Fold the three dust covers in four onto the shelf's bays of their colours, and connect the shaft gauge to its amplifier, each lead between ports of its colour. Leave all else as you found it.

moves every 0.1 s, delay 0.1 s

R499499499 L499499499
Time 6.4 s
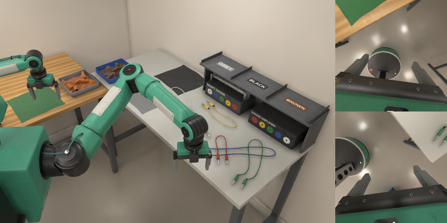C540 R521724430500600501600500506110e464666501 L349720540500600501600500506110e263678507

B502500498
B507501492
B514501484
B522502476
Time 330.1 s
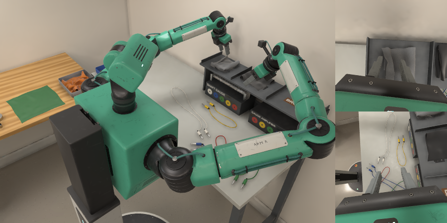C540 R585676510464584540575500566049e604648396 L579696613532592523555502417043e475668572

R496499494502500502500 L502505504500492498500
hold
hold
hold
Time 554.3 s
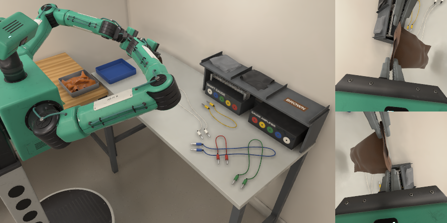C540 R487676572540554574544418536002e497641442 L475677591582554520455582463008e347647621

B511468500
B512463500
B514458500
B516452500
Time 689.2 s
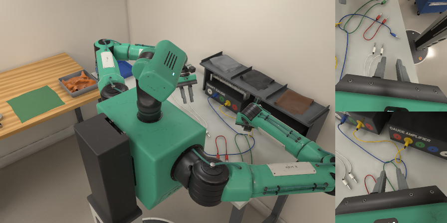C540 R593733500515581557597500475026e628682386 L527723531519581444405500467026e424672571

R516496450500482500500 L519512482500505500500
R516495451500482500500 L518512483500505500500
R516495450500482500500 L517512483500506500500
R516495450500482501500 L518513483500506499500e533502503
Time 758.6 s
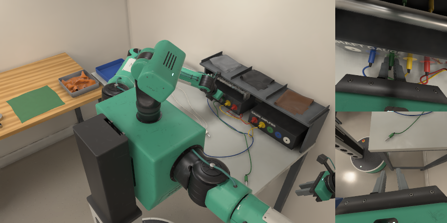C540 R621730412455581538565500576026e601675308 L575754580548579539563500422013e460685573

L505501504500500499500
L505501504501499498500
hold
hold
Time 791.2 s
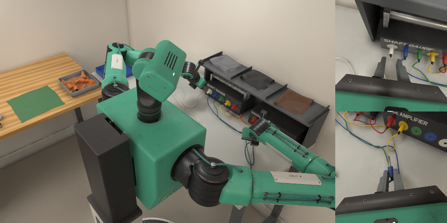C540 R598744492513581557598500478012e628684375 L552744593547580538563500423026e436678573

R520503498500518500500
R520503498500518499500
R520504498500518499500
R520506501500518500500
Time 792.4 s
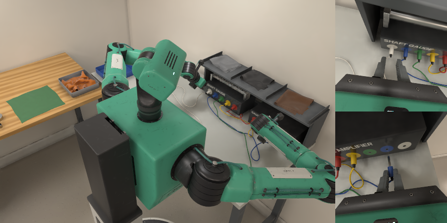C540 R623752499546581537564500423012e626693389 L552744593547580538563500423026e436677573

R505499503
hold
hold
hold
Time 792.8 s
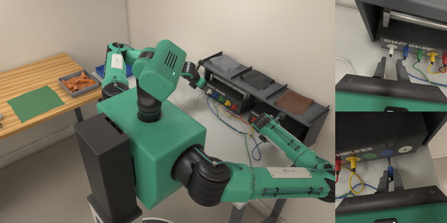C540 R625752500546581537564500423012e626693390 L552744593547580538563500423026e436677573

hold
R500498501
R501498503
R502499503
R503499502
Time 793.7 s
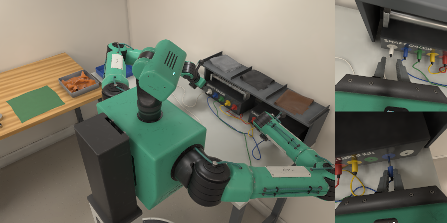C540 R627752502546581537564500423012e626693392 L552744593547580538563500423026e436677573

R503499501
R503500501
R502499501
R502499501
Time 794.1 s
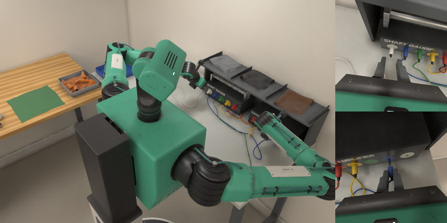C540 R628752503546581538564500423012e626693392 L552744593547580538563500423026e436677573

hold
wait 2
R502499500
R503499502
R504499502
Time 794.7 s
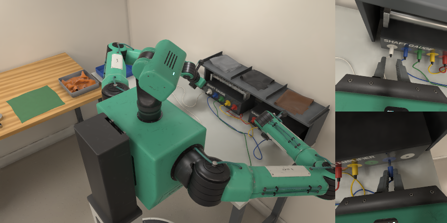C540 R628752504545581537564500423012e626693393 L552744593547580538563500423026e436677573

R505499503
R505500503501500499500
R504500502
R504500502500500500500
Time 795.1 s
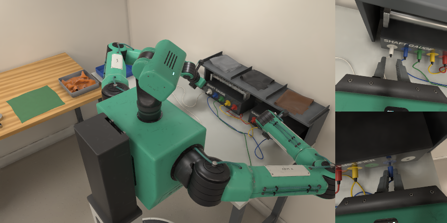C540 R630752505546581537564500423012e626693394 L552744593547580538563500423026e436677573

R505500503500500501500
R505500502500499500500e500498503
R505500502502498498500e501496500
R505500502503498497500e500501499
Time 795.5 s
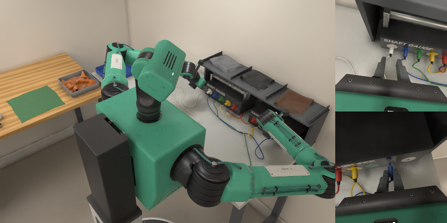C540 R630752505544582537564500423012e625693394 L552744592547580538563500423026e436677573

R505500502504499496500e499505499
R505501503503501496500
R505501503503502496500
R505501504501503498500
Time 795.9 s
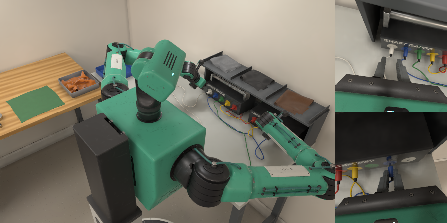C540 R630752505547579540565500424012e626693393 L552744592547580538563500423026e436677573

R505501504500503500500
R505500504499503502500
R506500504500501502500
R506500503501499501500
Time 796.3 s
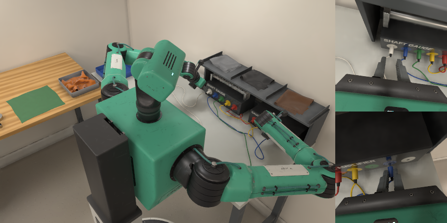C540 R630752505548580537562499421012e625693395 L552744592547580538563500423026e436677573

R506500503502498498500
hold
hold
R506500503500500501500
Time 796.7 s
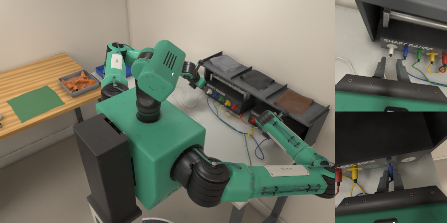C540 R630752505546580537563500423012e625693395 L552744592547580538563500423026e436677573

R506499503499499502500
R506500503500498500500
R504500501502497498500
R502500500503498497500
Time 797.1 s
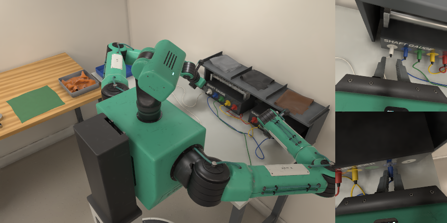C540 R631752506544582537564500423012e625692395 L552744593547580538563500423026e436677573

R502501500504499496500
R502501501503501495500
R502501501502502497500
R502501501501503499500
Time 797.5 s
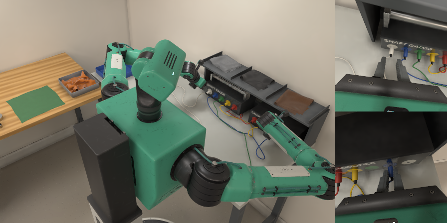C540 R631752506547578540565500424012e625694393 L552744593547580538563500423026e436677573

R501501501500504501500
R501500501499503502500
R501500501498501503500
R502500500499499502500e500497504
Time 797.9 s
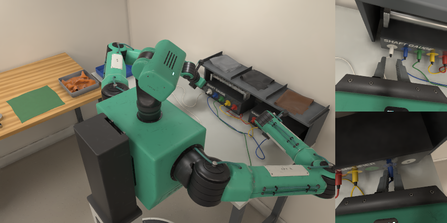C540 R631752506548579538562500421012e625694395 L552744593547580538563500423026e436677573

R502501500501498500500e501497500
R502501500501498499500e500500500
hold
hold
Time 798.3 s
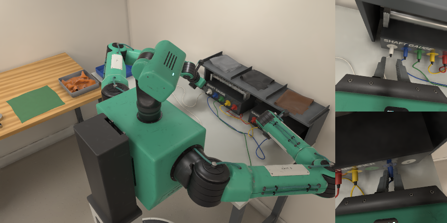C540 R631752506547579538563500422012e625693395 L552744593547580538563500423026e436678573

hold
R503500501
R504500502
R505500503
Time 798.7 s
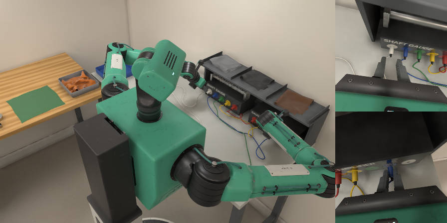C540 R631752506547580538563500423012e625693395 L552744593547580538563500423026e436677573

R505501503
R505501503
R504501503
R504500503500500501500
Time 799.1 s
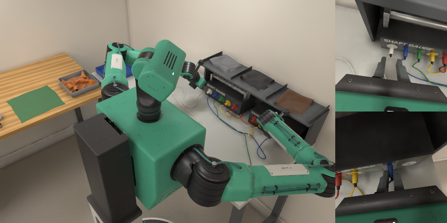C540 R632752507547580538563500423012e625693395 L552744593547580538563500423026e436677573

hold
R505500503500499500500
R505501502501498499500
R505501502502498498500
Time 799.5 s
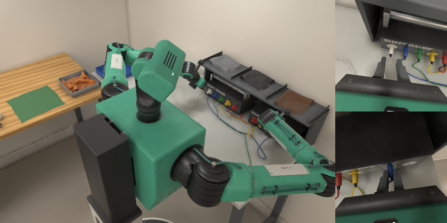C540 R632752507545581537564500423012e625693396 L552744592547580538563500423026e436677573

R505501503503499497500
R505501503502501497500
hold
R505501503502502499500
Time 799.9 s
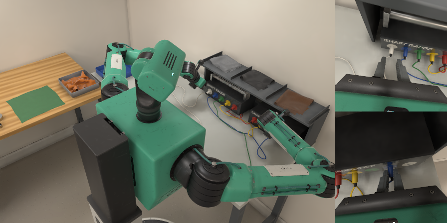C540 R632752507547580538564500423012e625693395 L552744592547580538563500423026e436677573

hold
R505500504501501500500
R506500504500501500500
R506500504500500500500
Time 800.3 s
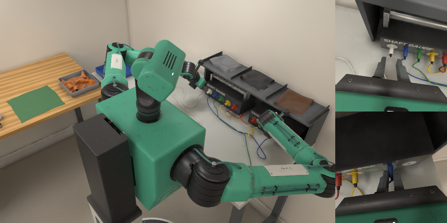C540 R632752507547580538563500422012e625693396 L552744592547580538563500423026e436677573

R506500503501499499500
hold
hold
R504500502
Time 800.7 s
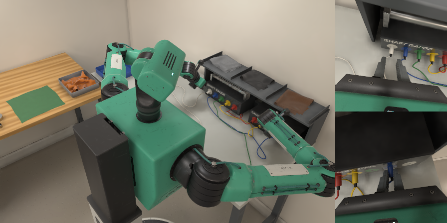C540 R632752507546581537563500422012e625693396 L552744593547580538563500423026e436677573

R502499501
R501499500501500500500
R500498499
R499498498
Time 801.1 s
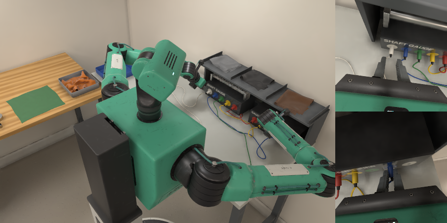C540 R632752507546581537563500422012e625693395 L552744593547580538563500423026e436677573

hold
R498498498
hold
hold
R499498498500500500514
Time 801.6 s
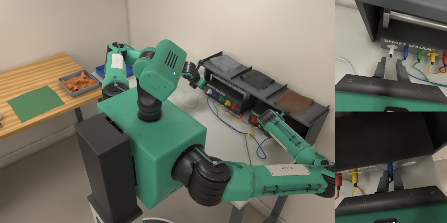C540 R632752507546580538563500423012e625693395 L552744593547580538563500423026e435677573

R500498499
hold
hold
R498497498
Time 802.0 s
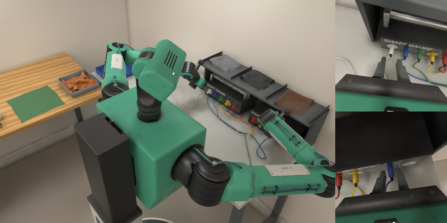C540 R632752507546581538563500423026e625693395 L552744593547580538563500423026e435677573

R495493495
R491487492e502493497
R488483489e503490494
R487482489
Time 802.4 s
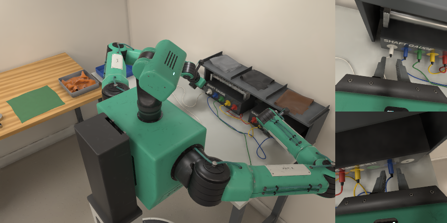C540 R630748505546580538563500422026e626691394 L552744593547580538563500423026e436677573

R487483489
R490486491
R493490494
R496495497
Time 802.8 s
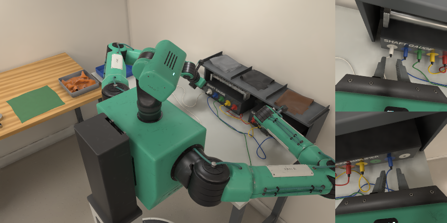C540 R625742501546580538563500423026e627688391 L552744593547580538563500423026e435677573

hold
R500499499
hold
R500499498500499500500 L500499498
R500498494 L500498494501502500500
R500496489500499500500 L502496489501506500500
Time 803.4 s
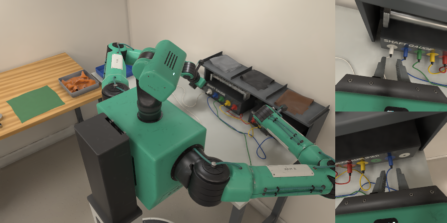C540 R625741501546581538564500423026e627688390 L552744593547580538563500423026e436678573

R501494481500497500500 L503494481500511500500
R502492474500496500500 L505493474500514501500
R503492470500496500500e502492470 L506492469500516501500
R503491468500496500500 L507491467500518500500
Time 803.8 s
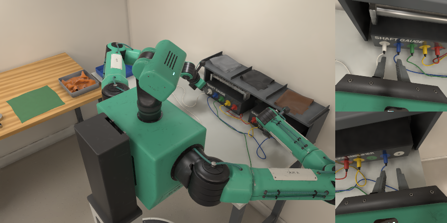C540 R625739494544581539566500425026e628687382 L553742586551580531552500415026e435677573

R503491468500496501500 L506492468500518500500
R503491469500495501500 L505492469499518500500e503493501
R503491469500495500500 L505492468499518500500
R502491468500496500500 L505492467500518500500
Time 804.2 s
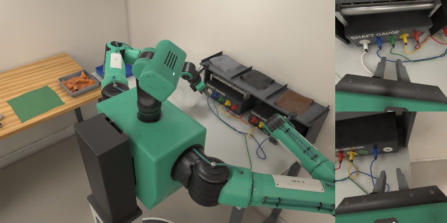C540 R627736481541581542571500430026e628683367 L556739572557580517528500404026e434675573

R503491468500496500500 L505493466500518501500
R503492470500496500500e493491466 L506493466500518501500
R503494474500496500500 L509496466500518500500
R503495477500496500500 L510500465499518500500
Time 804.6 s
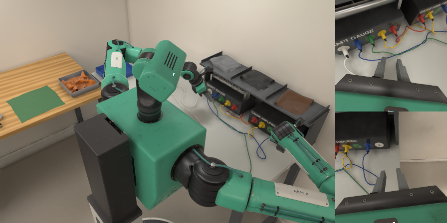C540 R628733468539581544575500434026e625680351 L559737559559581502502501400026e437673573

R504495478500496500500 L511502463499518500500e521500502
R504495479500496500500 L511502462500518500500e524500502
R504496480500496500500 L511502462500518500500e525502501
R503496480500495501500 L511503462500518500500e526503501
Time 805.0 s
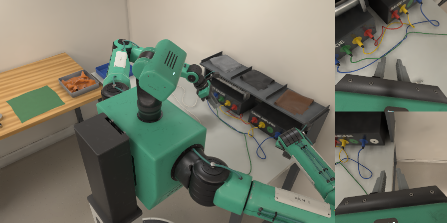C540 R630731459536581547579500439026e621678340 L564737544557581486476500403026e444673574

R503495480500495500500 L512502463500518499500e527502500
R504496480500496500500 L511503463500518500500
R504495480500496500500 L511502463499518500500
R504495480500496500500 L510503463499518500500
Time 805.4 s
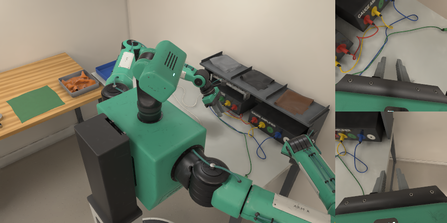C540 R632730450533581549583500444026e617677330 L569739528551581472451501413026e455674574

R503495480500496500500 L510503463500518500500
R503495480500496500500 L510502464500518500500
R503495480500496500500 L510502463500518499500e533507493
R503496480500496500500 L510502464500518499500e535506491
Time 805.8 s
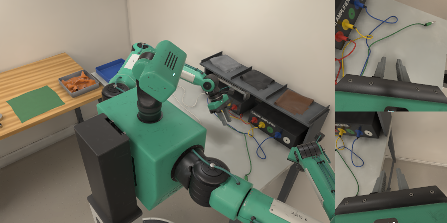C540 R634728442530581551586500449026e611676320 L574740512542581459430500428026e468678572

R503496480500496500500 L510503464500518500500e535508490
R503496480500496500500 L510503464499518500500e536509488
R503495481500496500500 L509504464499518500500
R503495481500495500500 L508505464500518499500
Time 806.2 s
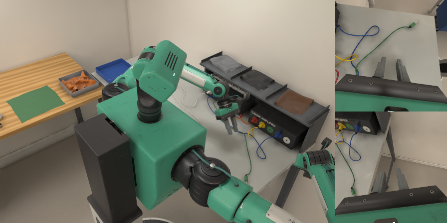C540 R636727434527581552589500455026e605675312 L579742497530581449414500449026e482681568

R503496480500495500500 L506507464500518499500
R503496480500495500500 L505509464500518500500
R503496481500495500500 L505510464500517500500
R503496481500495500500 L505511463500517500500e535510477
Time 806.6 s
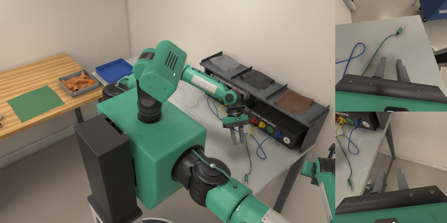C540 R638726425523581554592500461026e598674306 L583745482515581443403500474026e496686562

R503496481500495500500 L505510464500518500500
R503496481501495500500 L505510464500518499500
R502497482501496500500 L504510466499517499500
R501497483500496499500 L504509469500515500500
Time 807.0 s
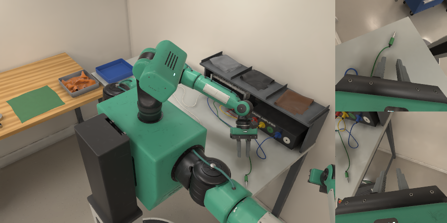C540 R640724417518581556595500468026e592674300 L586750466500581441400500500026e511691551

R501497487499497499500 L503507477500512500500
R501497492500498500500 L502504484500508499500e515501485
R499498497 L500501493e507500493
Le503500497
